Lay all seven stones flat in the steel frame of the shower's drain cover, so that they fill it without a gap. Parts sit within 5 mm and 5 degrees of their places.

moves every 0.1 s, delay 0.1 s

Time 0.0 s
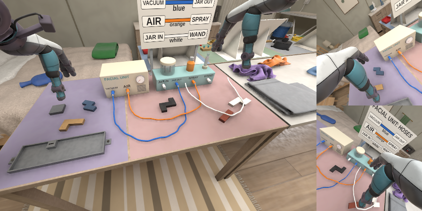C543 R559538354500600500471500596119t521487652i530630654m506630655e653552296 L422557341500600500529500404119t521514652i530370654m506370654e363578260

hold
L498501502500501500500t500497501i500503501m500504500
L496501504500502500500t500493501i500507501m500507500e493494494
L490503508500504500500t500490501i500510501m500510500e487488488
L484505512500506500500t500489500i500510500m500511500e482485482
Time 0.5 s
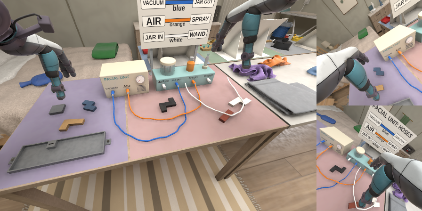C543 R559538354500600500471500596119t521487652i530630654m506630655e653552296 L421558342500600500527500404112t522508653i530376655m506375654e362577259

L478508518500509500500t500490500i500510500m500511500e480484477
L472511524501512499500t500490500i500510500m500511500e483489478
L469512527501513499500t500490500i500510500m500511500
L468514528501514499500t500494500i500509500m500505500
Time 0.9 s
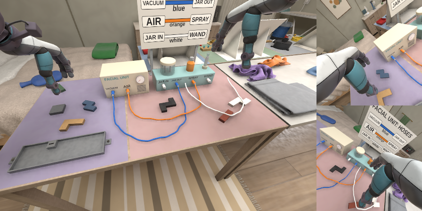C542 R559538354500600500471500596119t521487652i530630654m506630655e653552296 L411561350500600499513499401086t522495653i530390655m506389654e355571251

L468513529501514499500t500495500i500504500m500505500
L467512528501514500500t500501500i500499500m500501500
L466511527501514500500t500494500i500502500m500503500e504506502
L466512527501514500500t500499500i500501500
